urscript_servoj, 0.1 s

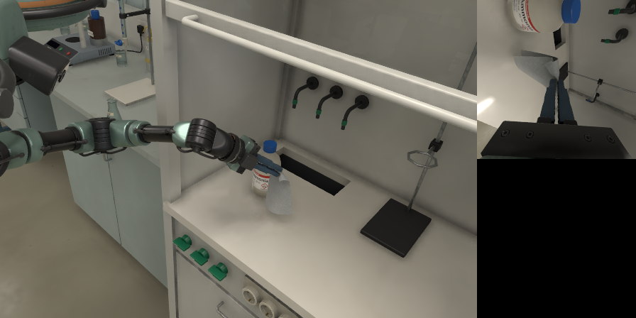R joints -58 71 73 97 -30 -72 36, 682 159 1087, 78 26 -57, 52 23 82, 4. Torso joints 604. Camera 511 -637 1676, 7 82 -57, 100 -5 6
servoj([-1.0175, 1.2474, 1.2678, 1.6949, -0.5274, -1.2573, 0.6244])
rq_move(242)
set_torso([0.604])

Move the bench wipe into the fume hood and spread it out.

servoj([-0.8816, 1.2885, 1.2485, 1.4265, -0.4743, -1.1946, 0.6034])
rq_move(255)
